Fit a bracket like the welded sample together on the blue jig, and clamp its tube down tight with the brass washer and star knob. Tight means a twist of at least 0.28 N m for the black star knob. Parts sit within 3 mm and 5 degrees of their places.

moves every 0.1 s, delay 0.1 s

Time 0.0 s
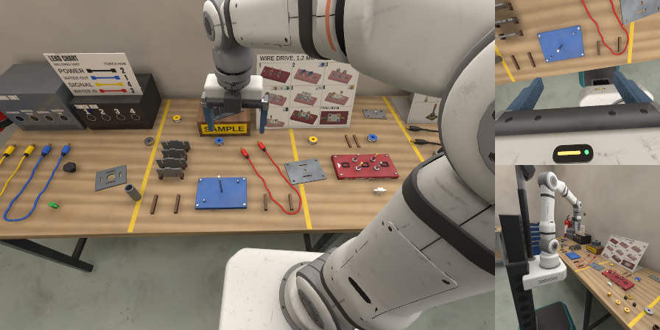C554 R492597344500600499600500494110e536514266 E504554

hold
B498500504
B493500514
B486500529
B480499546
R499500498 B474499562
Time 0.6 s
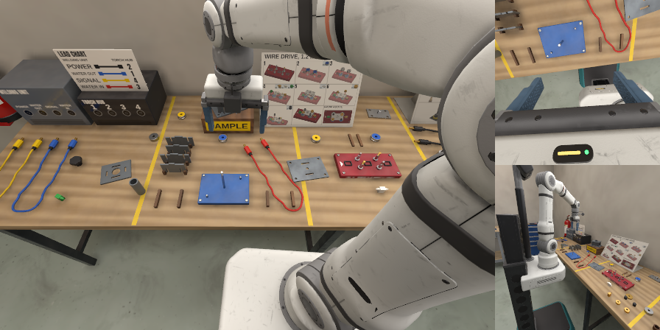C554 R492598344500600499600500494110e537514267 E504554

R499500499 B469499578
R499499499 B465498593
B464498603
R499500500 B464498613
B463495616
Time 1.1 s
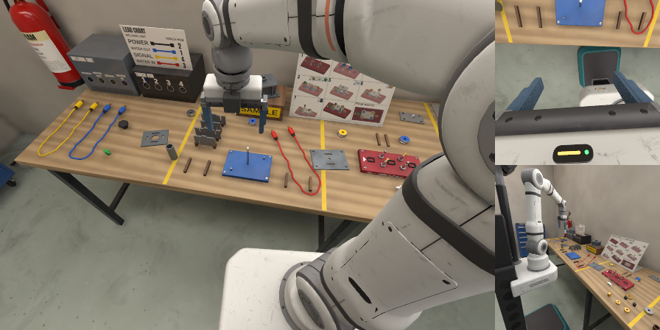C554 R492597344500600499600500494110e537514268 E504554

R501500498500499500500 B462494612
B467496603
B470495594
R500501502 B473492570
B480494550
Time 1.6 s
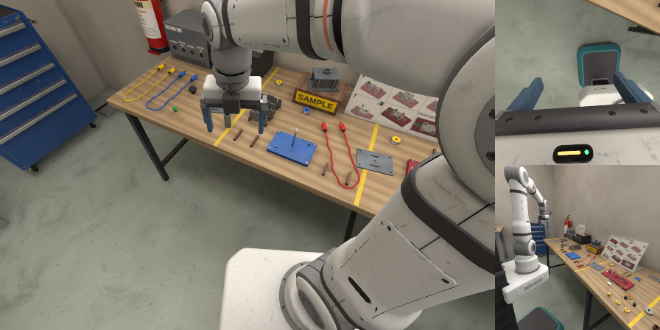C554 R492598343501600499600499495110e537514267 E504554

B489495536
R498503505499501500500 B495492516
B502492513
R502499501 B509492523
R498501502 B516492541
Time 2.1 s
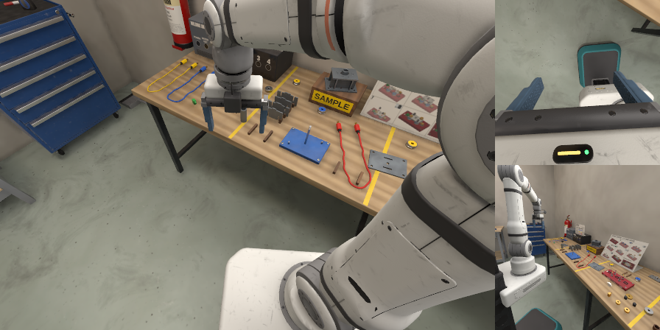C554 R492597344500600499600500494110e536514266 E504554

B522494564
R500500499 B529495587
B534497607
R498501501 B538499622
R500500499500499500500 B541501630
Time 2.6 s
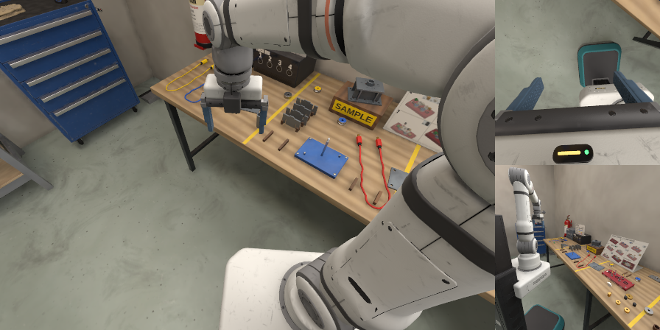C554 R492598343500600499600500494110e537514264 E504554

R500499499 B544504634
B543505632
B538503624
R502498496 B535506611
B533512584
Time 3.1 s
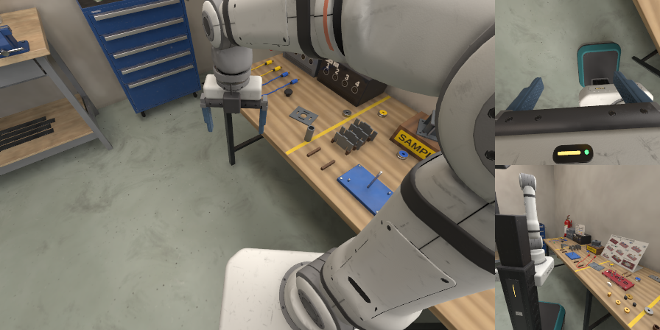C554 R491597344500600499600500495110e536514265 E504554

R496504506 B525509560
B514506539
R504496495501501501500 B508510514
hold
R501501502
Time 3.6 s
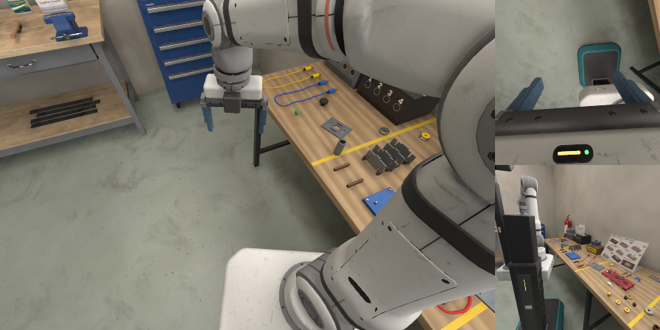C554 R492598344500600499600500494110e537514265 E504554

hold
hold
hold
hold
R500499499
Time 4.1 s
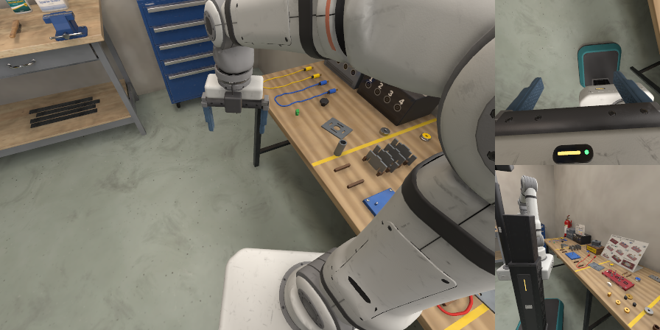C554 R492598344500600499600500494110e536514266 E504554

hold
hold
hold
R512503506500499500500 B500500500
R525506512499498500500
R539509518498497500500
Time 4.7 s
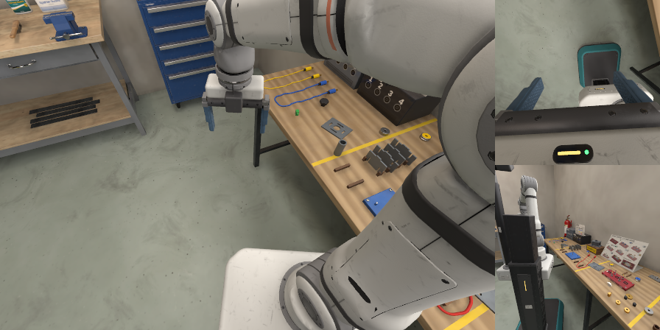C554 R494598345500600499600500495110e537514266 E504554

R547510518498496500500
R552511516499495499500
R554512515499495499500
R555512511498495499500
R557512507498496499500
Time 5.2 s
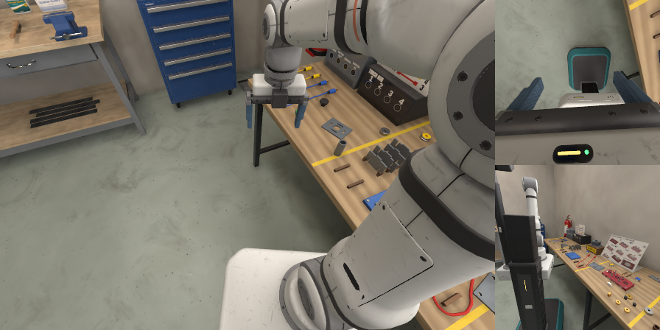C554 R518603353499600496600501502110e537514269 E504554

R557512504499496499500
R557512500499495499500
R557511496498495499500
R557512492498496498500
R556512487498496498500
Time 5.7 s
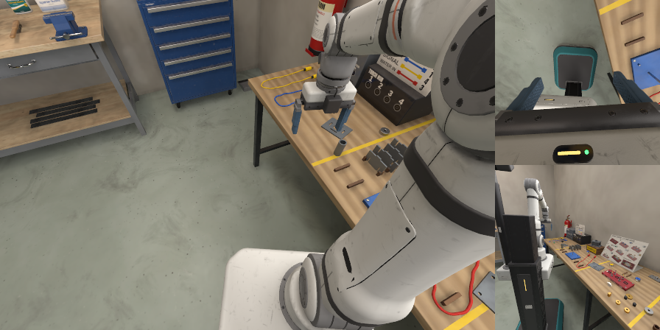C554 R548610355499600492599502510110e540515274 E504554

R554511482498495499500
R553511479498495499500
R552512476498495498500
R550512473498495498500
R549512471498496499500
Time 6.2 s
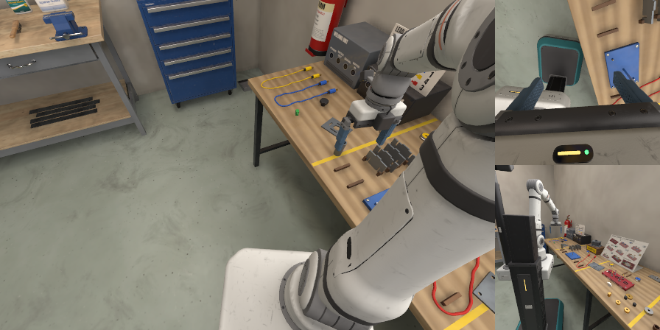C554 R576616345501599489598501518110e544515275 E504554

R548512469498496499500
R547512467498495498500
R546511466498495498500
R546511465498495498500
R546512464498495498500
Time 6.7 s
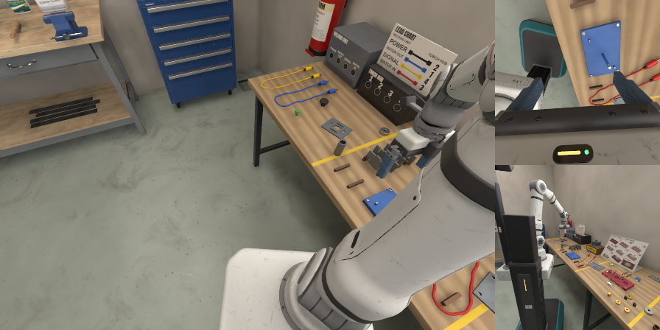C554 R601623329503599487596501527110e550516275 E504554

R544512463498495499500
R543511462497496499500
R543511462497496498500
R543511461498495498500
R543511461498495498500
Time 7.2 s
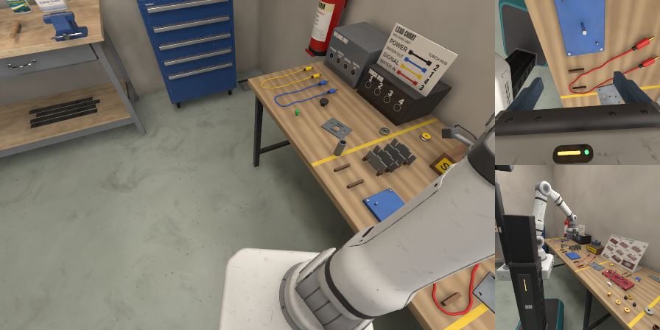C554 R624629309505599484594501534110e559517276 E504554

R543511461498495498500
R542511461497495499500
R542511461497496499500
R542511461498496498500
R543511461498495498500
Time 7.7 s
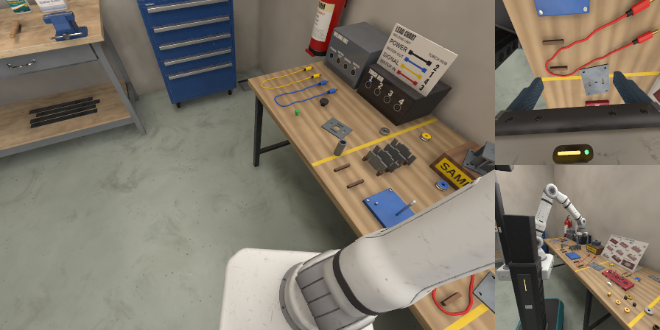C554 R647635289508598481591501542110e573521274 E504554

R542512461498495498500
R542516462498495498500
R539522465498496498500
R533533470498496498500
R527542477498495499500
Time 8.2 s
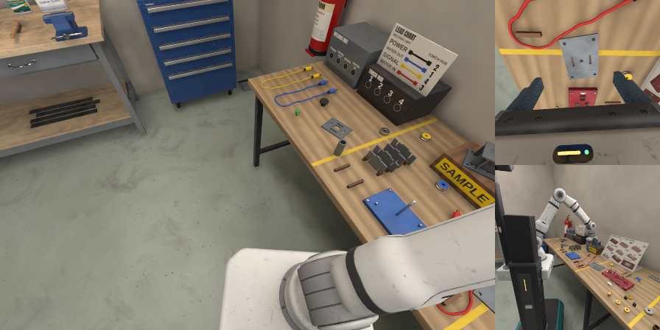C554 R668644269511597480587500550110e589528270 E504554

R518546486498497499500
R509544493
R503535498
R501525500500499499500
R501514500
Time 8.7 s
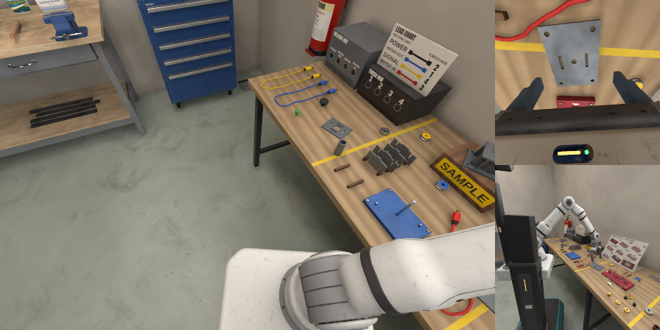C554 R676665262513597478585501553110e605540268 E504554

R500505500
hold
hold
hold
R498507500
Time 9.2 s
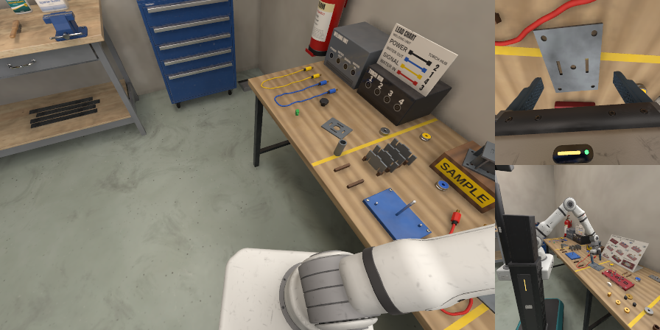C554 R676669262514597478584500554110e607542268 E504554

R497514500
R496518499
R496519499500499500500
R497516500
R498513500
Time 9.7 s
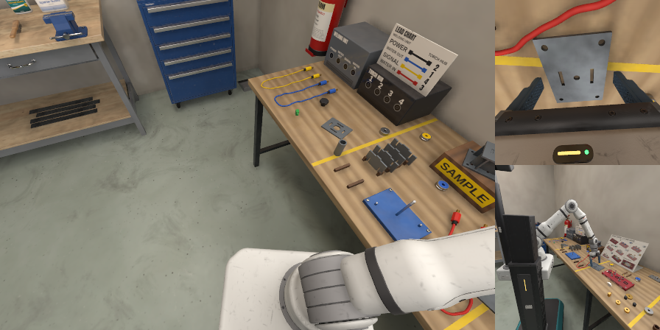C554 R675677261514597478584500554110e610545268 E504554

R499508500
hold
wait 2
R500500500500500500460
R500500500500500500460
R500500500500500500460
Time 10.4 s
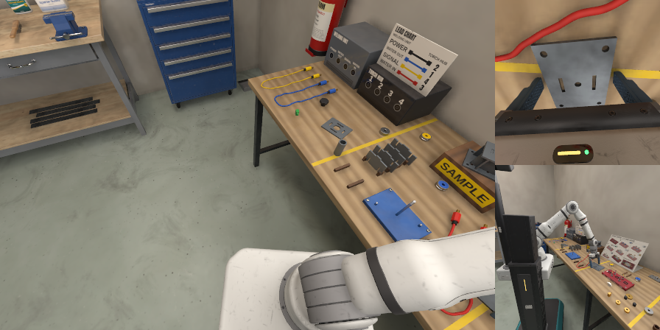C554 R674680261514597478584500554110e612547269 E504554

R500500500500500500460
R500500500500500500460
R500500500500500500490
R500500500500500500490
R500500500500500500490
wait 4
R500487500
R500473500
R500457500
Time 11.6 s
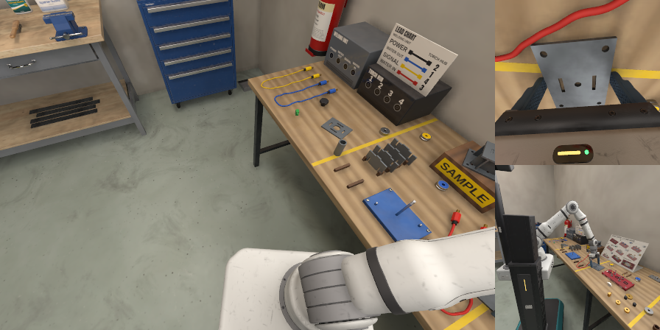C554 R674679261514597478584500554100e611546268 E504554

R499448502
R498445508500501500500
R496448516500502500500
R494457528499503499500
R492466539499503499500
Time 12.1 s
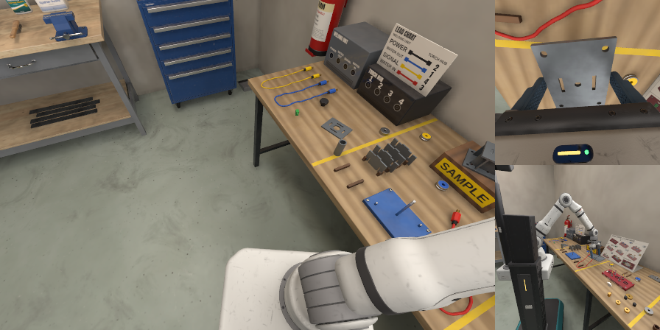C554 R673654265513597479585500553100e597533269 E504554

R489479547500503500500
R488489551500503500500
R488496553500503500500
R488498554500503500500
R487498553501504500500
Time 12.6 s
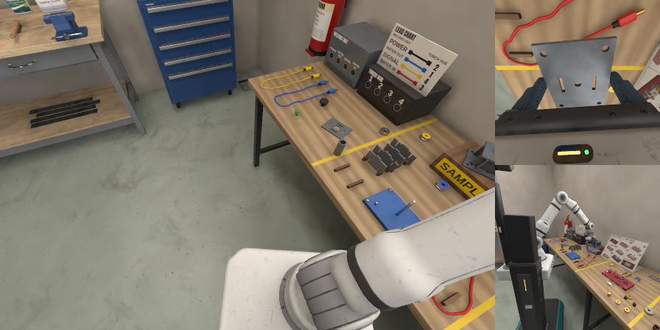C554 R668644289512597477588500548100e590530279 E504554

R487499553500504500500
R488498553500503499500
R488498552500503499500
R489498547501503500500
R490499541
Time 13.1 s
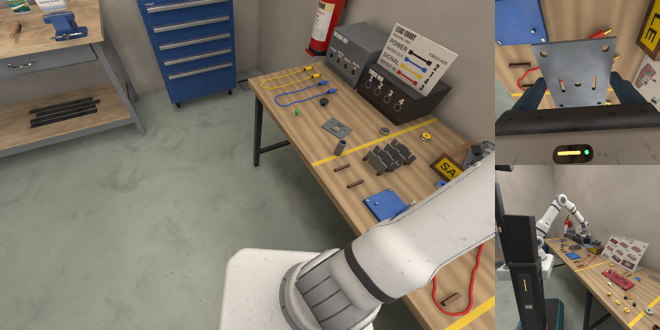C554 R661644317511597476591500542100e589533291 E504554

R493499532500501500500
R494498522
R497497512
hold
hold
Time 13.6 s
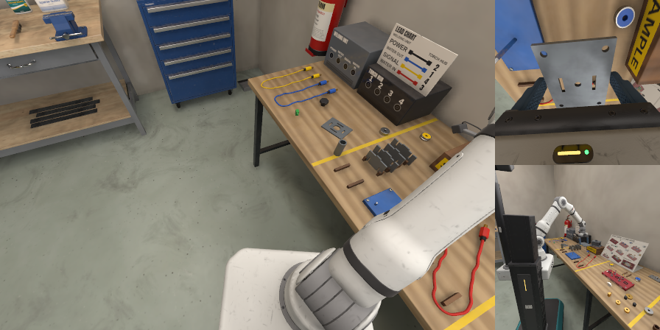C554 R658644332510597476592500540100e589536299 E504554

hold
hold
R488498497
R476498495
R463497493
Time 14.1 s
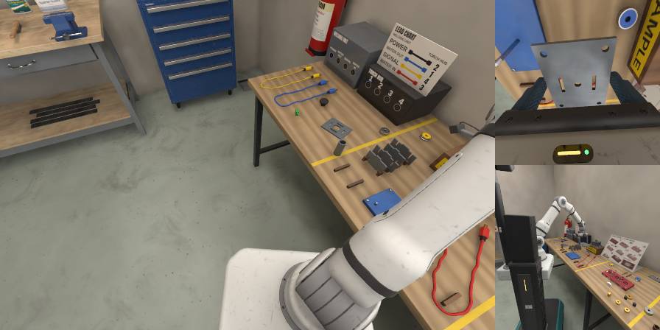C554 R654645331510597476592500540100e588535298 E504554

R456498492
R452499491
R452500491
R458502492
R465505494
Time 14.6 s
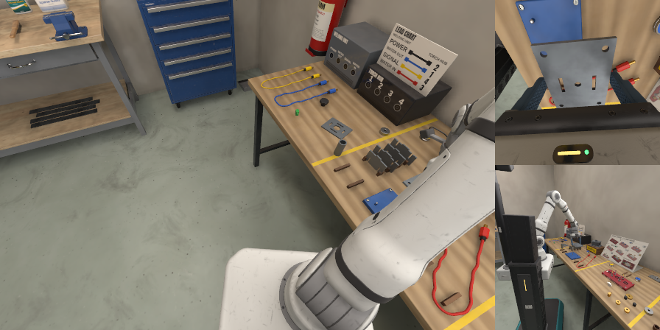C554 R631645327511597477592500540100e575527294 E504554

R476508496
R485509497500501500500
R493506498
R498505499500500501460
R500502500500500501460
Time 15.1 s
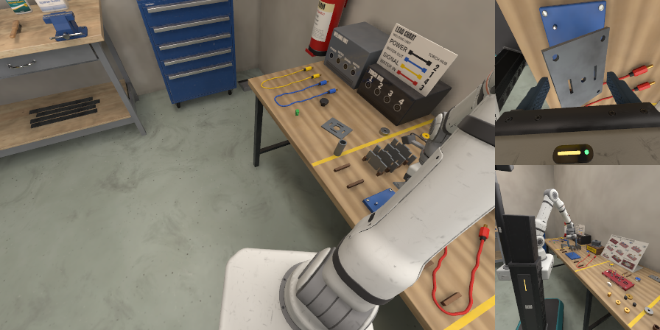C554 R622649325511597476592499539090e570524293 E504554

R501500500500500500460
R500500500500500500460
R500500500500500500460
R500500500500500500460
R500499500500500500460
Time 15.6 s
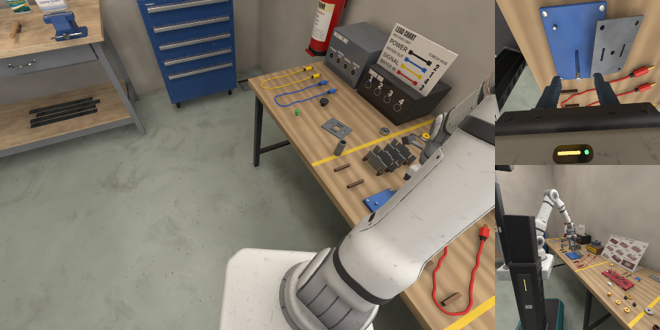C554 R622649325510597476592500539047e571525293 E504554

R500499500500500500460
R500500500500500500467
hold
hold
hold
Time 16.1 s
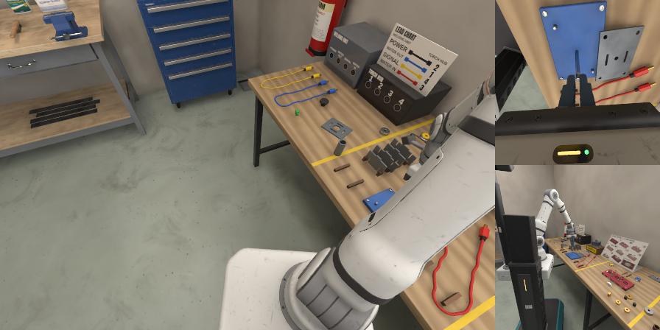C554 R622649325510597476592500540002e571525293 E504554

R510499501499500501540
R521499503499500503540
R529499505499501503540
R530499504498501503540
R529498504498501503540
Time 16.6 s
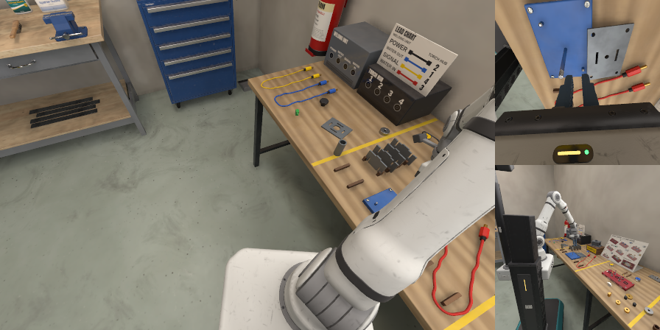C554 R631649327506597475592504539018e576527295 E504554

R530499505498500503540
R530501505498500503540
R529504504498501503540
R525511503499501503540
R520518502499500503540
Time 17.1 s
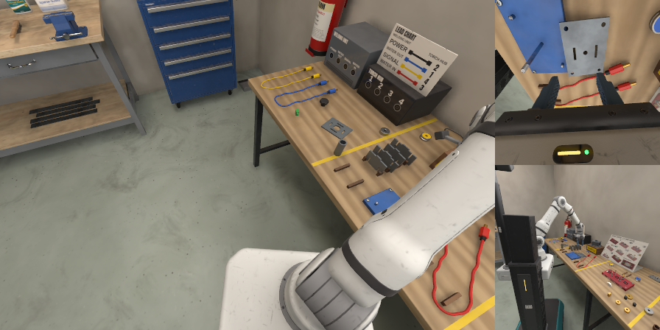C554 R647650329500596471592511537063e587535300 E504554

R511525500498500503540
R504529499498500503534
R498530498499501503500
R496529498499501503500
R496526498
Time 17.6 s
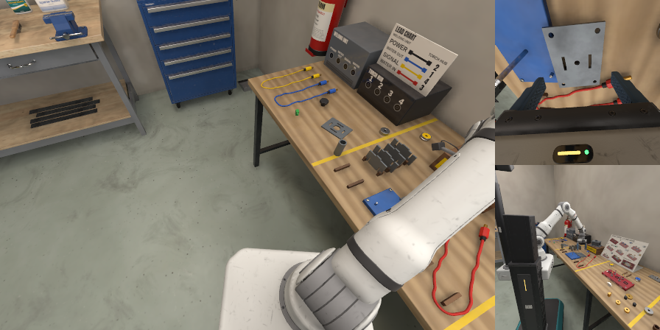C554 R650664329494595469591518536108e597545305 E504554

R497520499
R498511499
hold
hold
hold
R498506499
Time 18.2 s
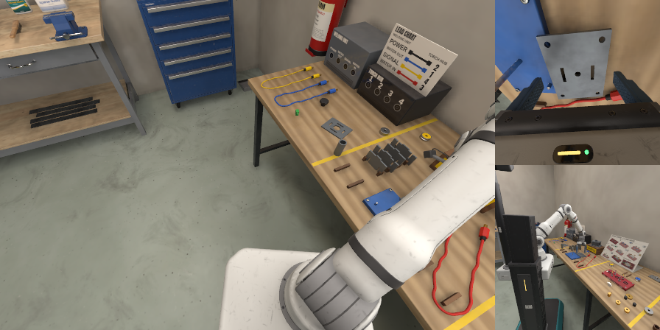C554 R649671328493595468591519536110e600550307 E504554

R497513499
R497515499
R497512499
R498508499
hold
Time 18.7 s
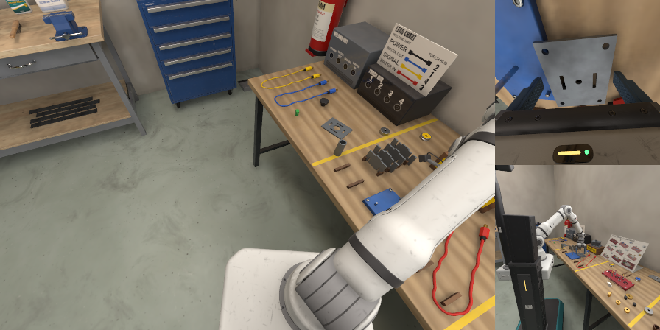C554 R648677328493595468591519536110e602552308 E504554

R500502500
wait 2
R500502500500499501460
R500502500500499501460
R500502500500500501460
R498501500500500501460
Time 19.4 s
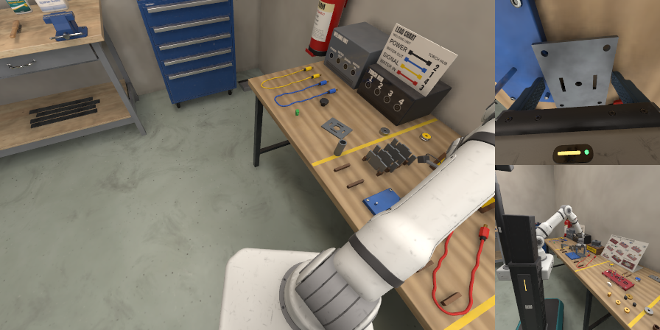C554 R648677328494595469591518537101e602552309 E504554

R498501499500500501490
R498501499500500501490
R499501499500500501490
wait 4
R498490499
R498477499
R500462500
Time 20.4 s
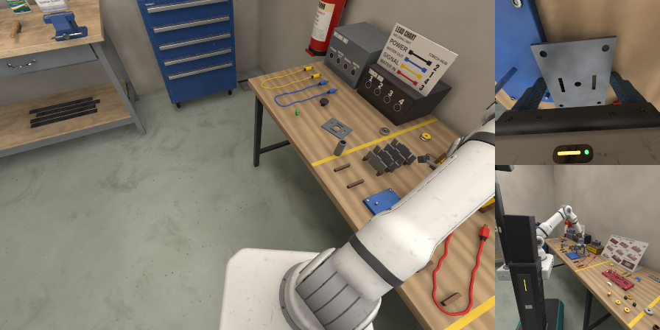C554 R647676328493595469591519537100e601551308 E504554

R500451500
R497448500500500498500
R492449499501500496500
R484456498502499495500
R476464498502499494500
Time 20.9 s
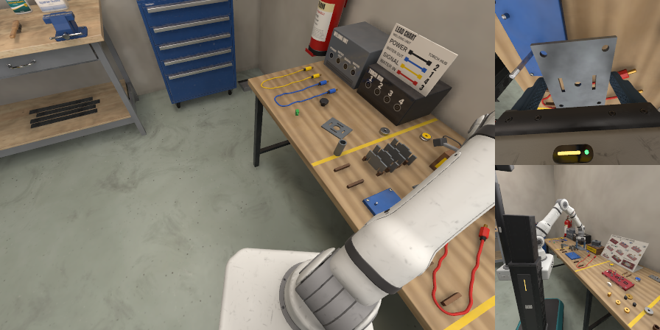C554 R646654328496595470592516537100e591538301 E504554

R466478497502499493500
R460489496502499494500
R461500495502499495500
R467506496502500495500
R478511498501500497500
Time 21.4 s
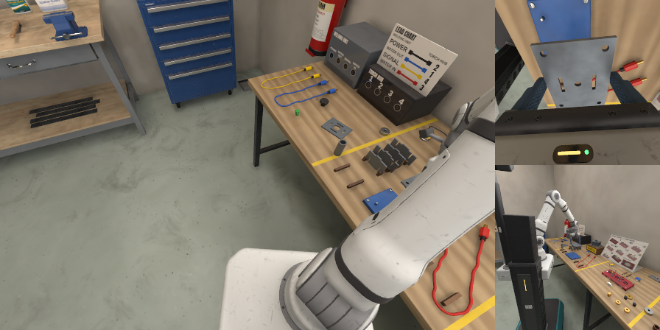C554 R629644326507596474592503539100e573526293 E504554

R488512499
R495508499500500500500
hold
hold
hold
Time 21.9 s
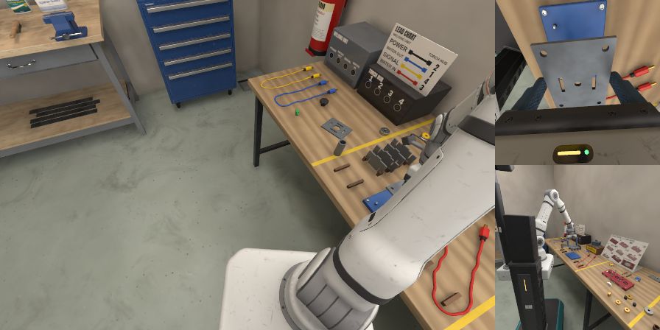C554 R622649325510597476592500539100e571525293 E504554

R500500501
R500502501
R500503500
R500503500
R500507499
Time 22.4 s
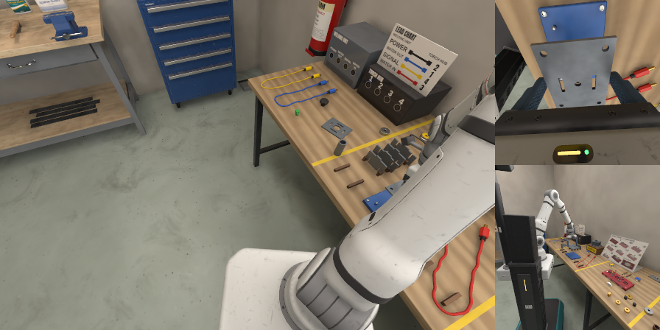C554 R622651325510597476592500539100e571525294 E504554

R500514500
R500521500
R499524500
R499526500
R500526500
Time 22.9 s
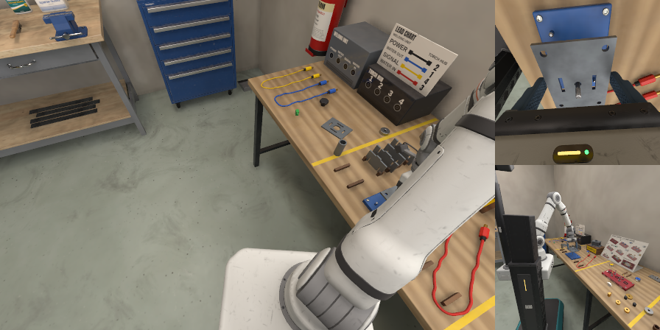C554 R622660325510596476592500539100e576529299 E504554

R500526500
R500525500
R500520500
R500514500
R500506500
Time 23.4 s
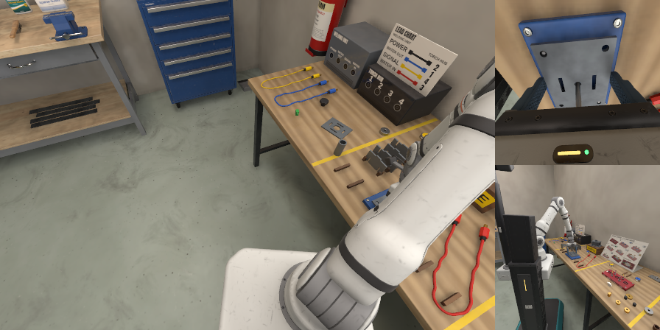C554 R622674325510596476592500539100e583536306 E504554

hold
R500501500
hold
R500503500500500500510
hold
hold
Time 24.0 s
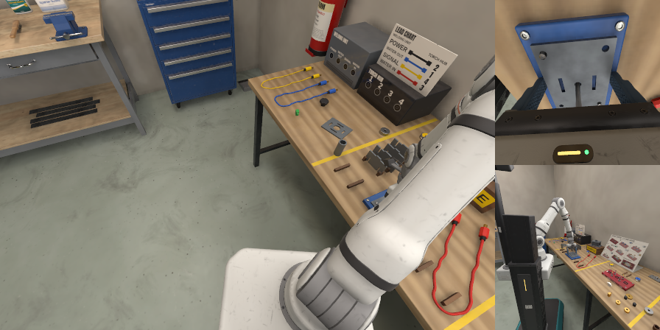C554 R622676325510596476592500539100e584537307 E504554

hold
hold
hold
hold
R498489498
R498473498
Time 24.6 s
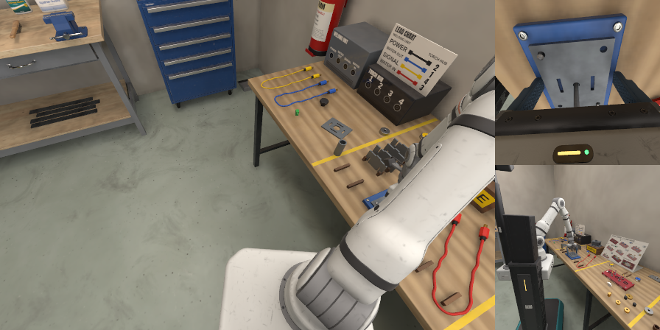C554 R623676325510596475592501540109e584538307 E504554

R499456499
R499448500
R500445501
R500447502501500500460
R500457511502500501460
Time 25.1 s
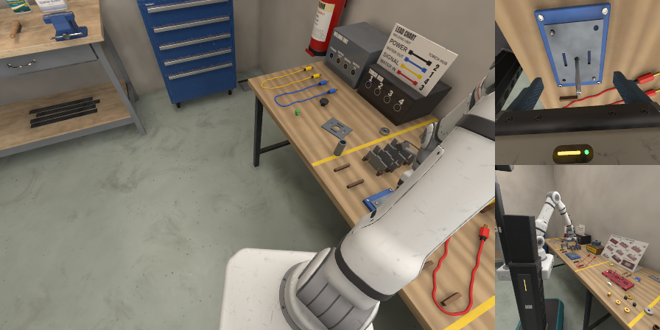C554 R622654325510596476592500539110e573527296 E504554

R501470522503500502460
R503486538504500502460
R505498550505500503460
R505504557506500503460
R505505559506500503460
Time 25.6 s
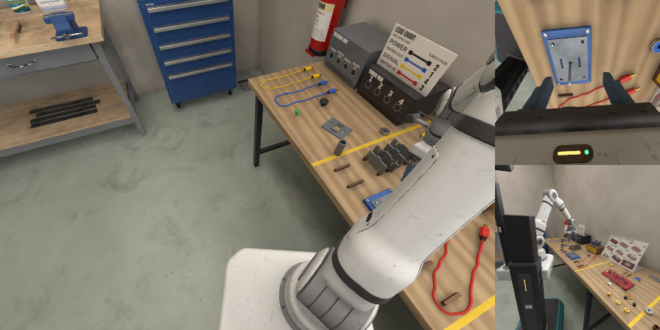C554 R623640340508598482592500540073e570525296 E504554

R504505559506500502462
R504507559506500502500
R505513558507499502500
R505519554507499502500
R504528543506500502500
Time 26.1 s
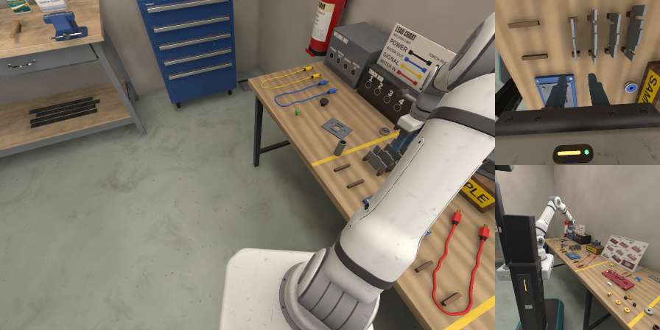C554 R626644371503600492592500540028e577536312 E504554

R502534531505500502500
R501532517504500501500
R501525507
R501514501
hold
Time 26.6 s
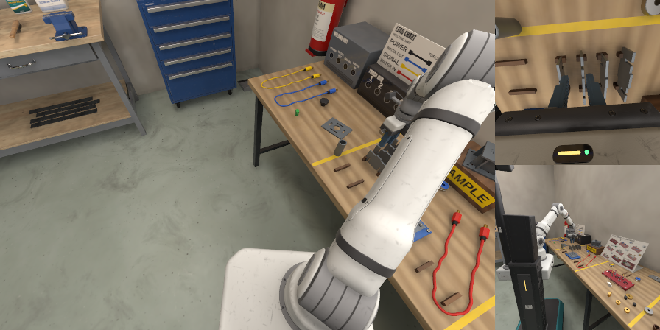C554 R627659386500600499592500540026e582548323 E504554

hold
hold
hold
R504505497
R508511495
R508517496
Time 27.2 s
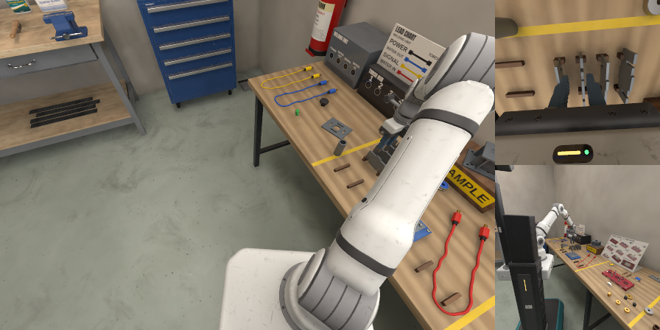C554 R627661385501600500592500540026e583548323 E504554

R505519498500500501500
R502517499
R501513499
R500507500
R500503500
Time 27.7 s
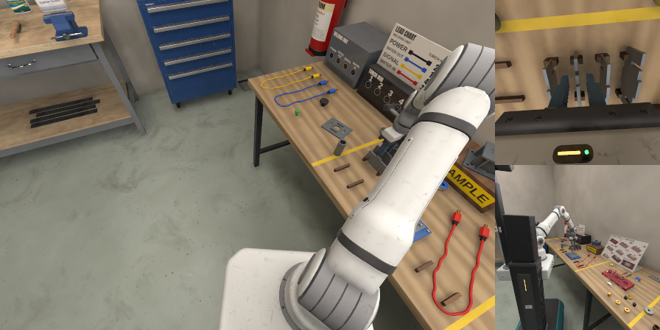C554 R630670384500600500592500540026e586553325 E504554

hold
hold
hold
R500499500500500500474
hold
R500500500
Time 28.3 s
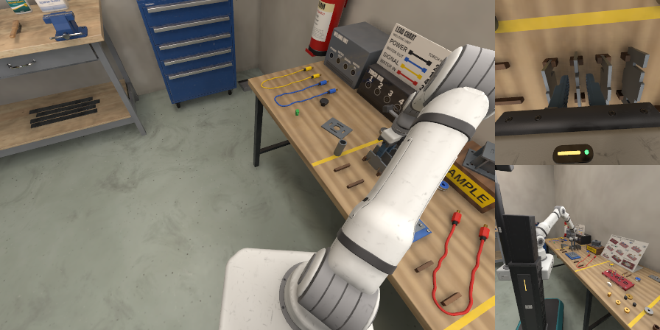C554 R630670384500600500592500540024e587553325 E504554

hold
hold
hold
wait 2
R500487500
R500472500
